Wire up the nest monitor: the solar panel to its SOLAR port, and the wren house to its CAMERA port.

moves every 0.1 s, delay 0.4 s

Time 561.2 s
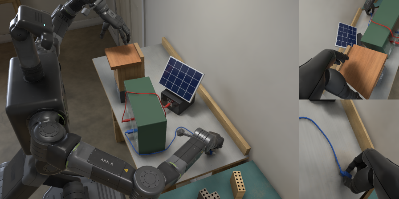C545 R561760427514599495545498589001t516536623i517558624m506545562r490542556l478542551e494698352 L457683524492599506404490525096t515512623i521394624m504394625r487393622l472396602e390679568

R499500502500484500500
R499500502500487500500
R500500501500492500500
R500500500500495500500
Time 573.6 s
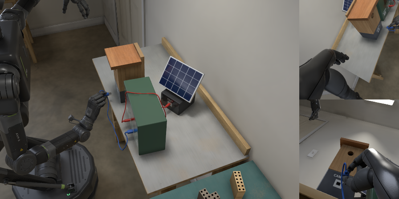C545 R441752508564497577499400498000t516537624i516557625m507545563r489543556l478542551e366757416 L402683583492599506404491525096t515512623i521394624m504394625r487393622l472396602e335678627

hold
hold
hold
R501499499
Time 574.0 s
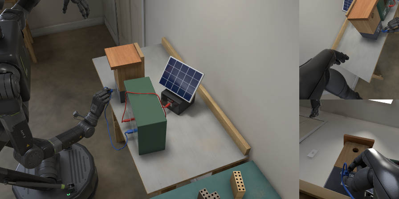C545 R445753513564496577499400496000t516537624i516557625m507545563r489543556l478542551e369758420 L402683583492599506404491525096t515512623i521394624m504394625r487393622l472396602e335678627

R501499498
hold
hold
hold
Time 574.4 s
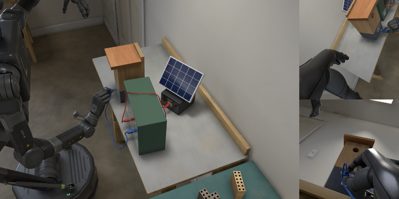C545 R445753513564497577499400497000t516537624i516557625m507545563r489543556l478542551e369758420 L402683583492599506404491525096t515512623i521394624m504394625r487393622l472396602e335678627

hold
hold
hold
hold
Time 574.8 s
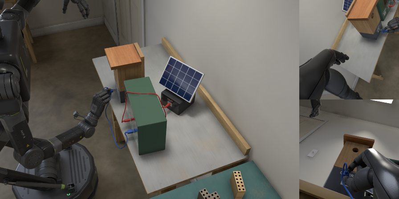C545 R445753512564497577499400497000t516537624i516557625m507545563r489543556l478542551e369758420 L402683583492599506404491525096t515512623i521394624m504394625r487393622l472396602e335678627

R501501499502499499500
R502501500504497497500
R504502501505497497500
R506502501504498497500
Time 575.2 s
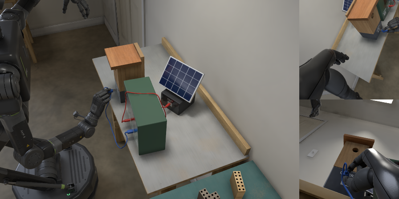C545 R445753512564497577499400497000t516537624i516557625m507545563r489543556l478542551e369758420 L402683583492599506404491525096t515512623i521394624m504394625r487393622l472396602e335678627

R505501501
R504500501
R503500501
R503500500
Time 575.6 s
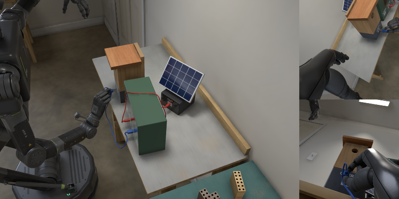C545 R446754513561490579496400491000t516537624i516557625m507545563r489543556l478542551e373758422 L402683583492599506404491525096t515512623i521394624m504394625r487393622l472396602e335678627

R503499500
R503499500
R503499500
hold
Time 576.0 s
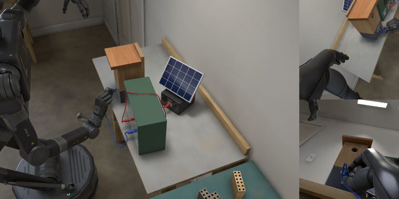C545 R447754513561489579494401490000t516537624i516557625m507545563r489543556l478542551e374758423 L402683583492599506404491525096t515512623i521394624m504394625r487393622l472396602e335678627

hold
hold
R502500500t501513496i503487495
R503500500i503486495
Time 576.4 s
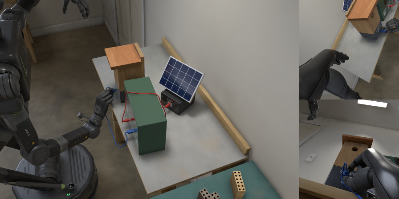C545 R448754514561489579495401490000t516537624i516557625m507545563r489543556l478542551e375758424 L402683583492599506404491525096t515512623i521394624m504394625r487393622l472396602e335678627

R503499500
R504499500t501514495
R504499501
R504499501
R504499501
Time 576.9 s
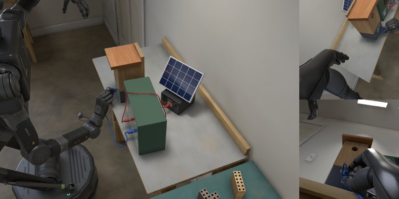C545 R448754514561489579495401491000t516537624i518557625m507545563r489543556l478542551e375758424 L402683583492599506404491525096t515512623i521394624m504394625r487393622l472396602e335679627

R505499501
hold
hold
hold
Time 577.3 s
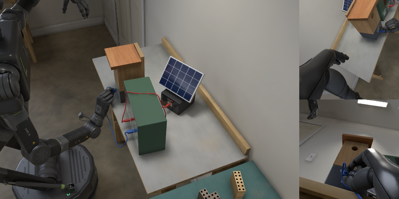C545 R449754514561489579495401491000t516537624i518557625m507545563r489543556l478542551e376758424 L402683583492599506404491525096t515512623i521394624m504394625r487393622l472396602e335678627

R503500500501498500500
R504500499502497501500
R504500498503496501500
R505501498503496501500
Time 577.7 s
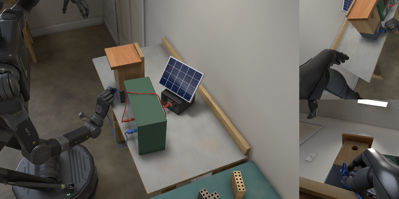C545 R449754514561489579495401491000t516537624i518557625m507545563r489543556l478542551e376758424 L402683583492599506404491525096t515512623i521394624m504394625r487393622l472396602e335678627

R505501499
R505500499502499500500
R506500500
hold
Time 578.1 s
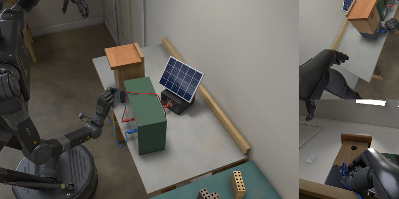C545 R449754514556488582497401487000t517537624i518557625m507545563r489543556l478542551e378758424 L401683583492599506404491525096t515512623i521394624m504394625r487393622l472396602e335678627

R506500500
hold
hold
R504500500499501499500
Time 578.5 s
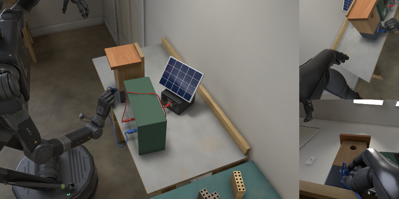C545 R450754514556487582497401486000t517537624i518557625m507545563r489543556l478542551e378758425 L401682583492599506404491525096t515512623i521394624m504394625r487393622l472396602e335679627

R501499500499502499500
R500499500498502499500i501485494
R499500500498502500500
R500500500498502501500t500509497i501490496m500500502r500499502l500499501
R500499500498501502500t500501500i500498499m500497504r500498504l501498505
R500499499498501505500t499496501i499503500m500499509r500499506l501498508
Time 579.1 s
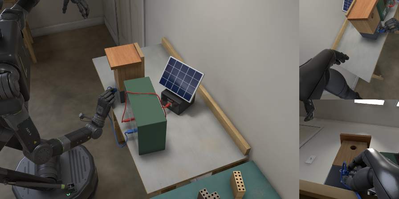C545 R449754514558488581497401487000t516537624i518557625m507545563r489543556l478542551e377758424 L402683583492599506404491525096t515512623i521394624m504394625r487393622l472396602e335679627

R500499499498501507500t499495501i498504500r500499504
R499499499498501507500t499495500m499501506
R499499499498500506500i499502500r500500502l500500502
R500499499498500505500t500499500m500500502
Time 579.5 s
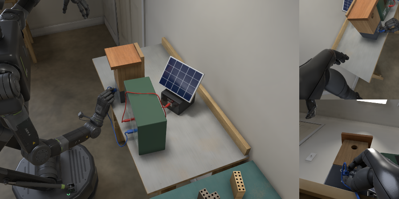C545 R449754514560492580499400491000t516536624i517558625m507543566r490541559l478540554e374758423 L402683583492599506404491525096t515512623i521394624m504394625r487393622l472396602e335678627

Rr500500502
Ri500499500m500500501r500500502
hold
Rt500505500i501495500r500499502
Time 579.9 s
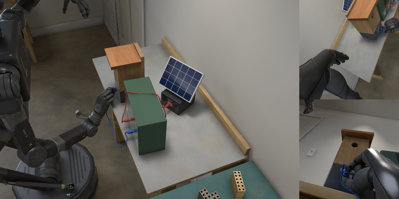C545 R449754514561500579509401494006t515532624i515562625m506544573r490541563l478539559e371758421 L402683583492599506404491525096t515512623i521394624m504394625r487393622l472396602e335678627

hold
Ri501495500
Ri500497499
Rt500509497i501490497m500500498r500500498l501500499
Rt501515495i502484494m500500497r500500497l501500497
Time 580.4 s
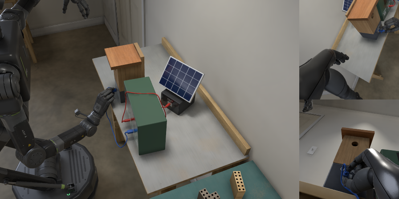C545 R449754514561502579510401494003t515534624i516560626m506544574r490540566l478539560e371758420 L402683583492599506404491525096t515512623i521394624m504394625r487393622l472396602e335678627

Rt502517494i503483494
Rm500500497r500500497
Rm500500497r500500497l501500498
Rm500500497l501500498
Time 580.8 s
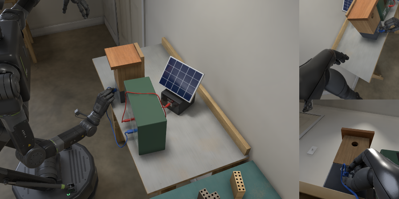C545 R449754514561502579510401494000t515536624i516558626m506544573r490540566l479539559e371758420 L402683583492599506404491525096t515512623i521394624m504394625r487393622l472396602e335678627

Rm500500497r500500497l500500498
Rm500500497l500500498
Rm500500497r500501497l500500498
R501499499501499501500
R502499498501498501500m500500497r500501498l500501498
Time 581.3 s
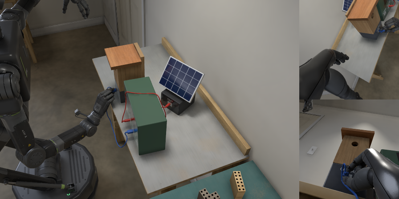C545 R449754514561501579510401494000t515536624i516558626m506544568r490540561l479539555e371758420 L402683583492599506404491525096t515512623i521394624m504394625r487393622l472396602e335678627

R503499498501498500500
R503500499501498500500
R503500500m500501498r500501499l500501499
R504500500
R505500501
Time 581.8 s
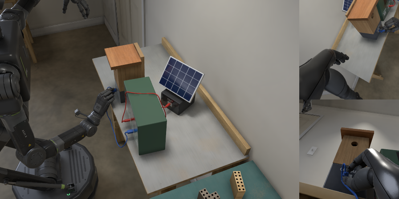C545 R449754513560501580511401494000t515536624i516558626m506544565r490541558l479540552e372758420 L402683583492599506404491525096t515512623i521394624m504394625r487393622l472396602e335678627

R505500501r500501499l500501499
R505500501
R506500501
hold
